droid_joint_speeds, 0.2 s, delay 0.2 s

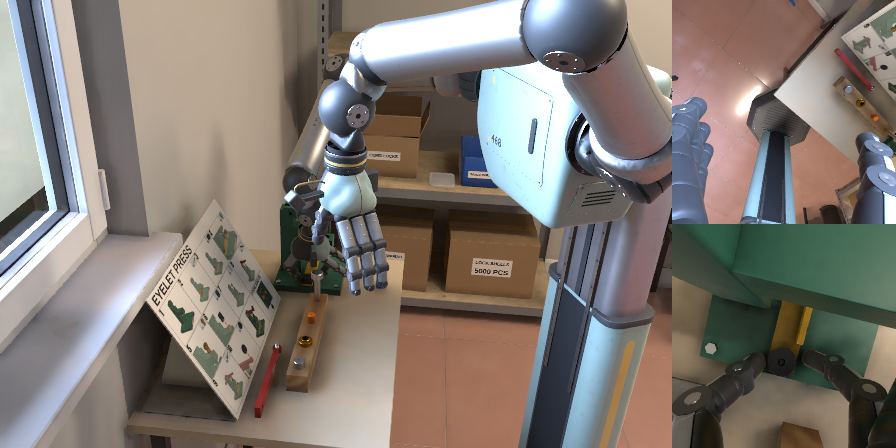R joints 77 54 -121 100 -67 -27 -35, 396 -426 43, -4 -34 -94, -100 9 1, 32, tips 0 -26 145, 23 102 129, 0 24 147, -23 101 130. L joints 136 26 -123 113 -64 33 -83, 481 128 423, 1 0 -100, 24 -97 0, 126, tips 0 76 145, 23 -74 147, 0 -74 147, -23 -74 147. Torso joints 823. Base. Camera 746 970 944, -26 -85 -47, -96 28 1

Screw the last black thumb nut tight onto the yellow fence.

[0.00, 0.00, 0.00, 0.00, 0.00, 0.00, 0.00, 0.80, 0.000, 0.026, 0.000, 0.000, 0.000, 0.000, 0.000, -0.028, 0.000, 0.000, 0.000, 0.000, 0.00, 0.00, 0.00, 0.00, 0.00, 0.00, 0.00, 0.00, 0.000, 0.000, 0.000, 0.000, 0.000, 0.000, 0.000, 0.000, 0.000, 0.000, 0.000, 0.000, 0.000, 0.000, 0.000, 0.00]
